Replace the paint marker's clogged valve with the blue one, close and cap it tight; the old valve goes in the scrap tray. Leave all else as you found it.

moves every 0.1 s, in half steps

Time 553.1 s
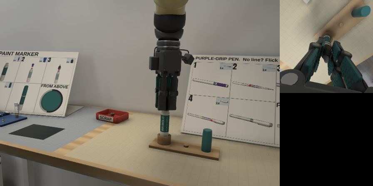C510 R518535407500600500515500401018e501415305

R500506500498604499500e430466542
R502504501498606499500
R500504500500606500500e423472547
R500504500500604500500
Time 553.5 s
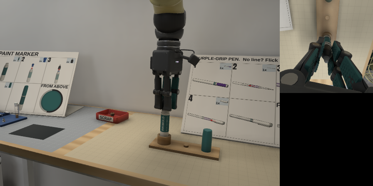C510 R518535407499600500431500427018e485408314

R500504500498602499500e423482550
R499504502498604499500
R498504499498604499500e419492554
R498506499501600498500
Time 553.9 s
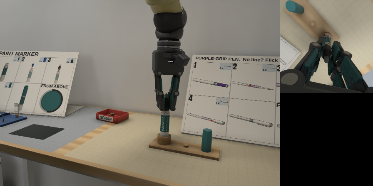C510 R519535407500600500400500498018e468405325

R497506501500582500500
R497506501498558499500e456504534
R497506501498530499500
R498506499500510500500
